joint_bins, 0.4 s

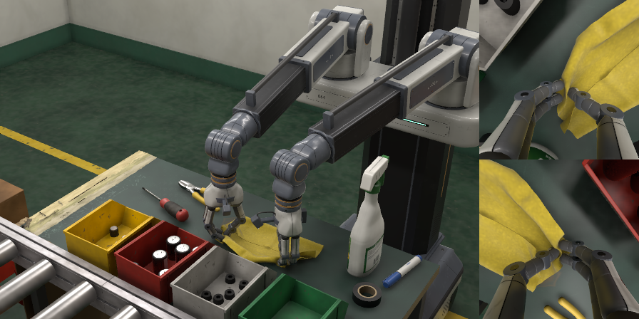R joints -4 83 228 -1 -82 50, 695 -122 15, 1 -1 -100, 71 -71 2, 0, tips 0 -9 143, 12 8 144, -12 8 144. L joints -10 83 234 -1 -82 56, 695 56 17, 2 1 -100, -70 -71 -2, 5, tips 0 21 145, 12 0 146, -12 -1 145. Torso joints 571. Camera 1744 676 990, -70 -50 -50, -58 82 0

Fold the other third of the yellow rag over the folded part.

128 128 128 128 128 128 1 128 130 128 128 126 128 128 125 128 128 128 128 128 128 128 0 128 126 128 128 130 127 128 130 127 128
